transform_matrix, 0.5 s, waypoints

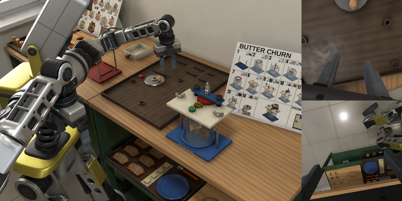R 250 -198 332, 0 0 -100, -91 41 0, 110. L 279 515 152, 1 -1 -100, 79 62 0, 42. Base. Camera 756 -806 970, -33 75 -58, 93 35 -7
right matrix: -0.408 -0.913 -0.002 0.250 -0.913 0.408 -0.002 -0.198 0.003 0.001 -1.000 0.332; gripper: 0.110
left matrix: -0.615 0.788 0.006 0.279 0.788 0.615 -0.005 0.515 -0.008 0.001 -1.000 0.152; gripper: 0.042
base: 0.000 0.000 0.000

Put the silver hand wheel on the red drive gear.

right matrix: -0.408 -0.913 -0.002 0.249 -0.913 0.408 -0.003 -0.198 0.003 0.000 -1.000 0.332
left matrix: -0.862 0.508 0.000 0.186 0.508 0.862 0.003 0.592 0.002 0.002 -1.000 0.096
